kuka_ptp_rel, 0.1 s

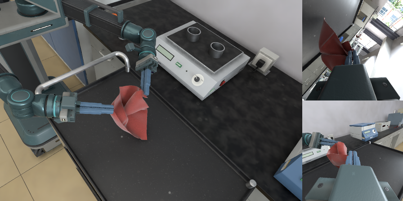R joints -7 127 127 78 -49 -71, 837 99 1056, 57 81 -16, 79 -59 -19, 2. L joints 20 114 148 77 -63 46, 844 240 1046, 72 -66 -20, 55 37 74, 3. Torso joints 607. Camera 1148 -79 1580, -39 46 -79, 66 74 11

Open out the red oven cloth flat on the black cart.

R: PTP_REL {A1 0.03, A2 1.5, A3 1.6, A4 2.59, A5 0.87, A6 -2.88}
R: GRIP(0.0)
L: PTP_REL {A1 0.20, A2 2.6, A3 2.5, A4 2.62, A5 -0.40, A6 2.08}
L: GRIP(0.0)
